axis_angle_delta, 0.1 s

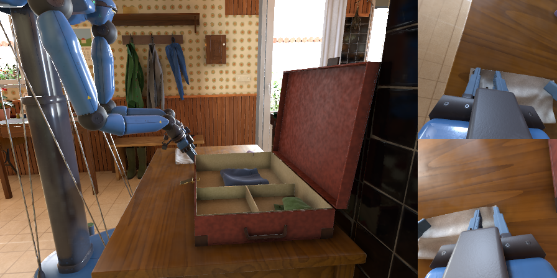R 492 68 22, 53 16 -83, 10 -99 -12, 29. L 475 260 22, 55 -5 -83, 9 -99 12, 31. Base. Camera 505 -1019 388, 5 97 -24, 100 -6 -2

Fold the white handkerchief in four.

right position: 0.1 -0.1 -0.1; rotation: -0.47 0.77 -0.42 0.2; gripper: 3.2
left position: 0.0 0.1 -0.1; rotation: 0.26 0.84 0.48 0.1; gripper: 3.2
base: 0.0 0.0 0.0
